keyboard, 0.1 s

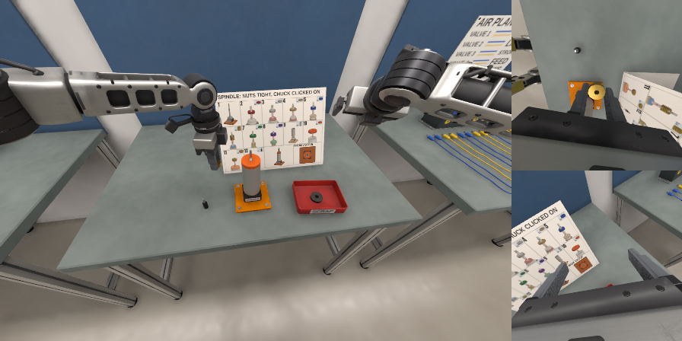R 278 225 427, 23 65 73, 95 0 -30, 110. L -122 355 380, 0 100 1, 6 -1 100, 29. Base. Head 0 46. Camera 510, 0 72 70, 100 0 0

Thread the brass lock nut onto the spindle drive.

L> d14 r19 s3 q1 x13
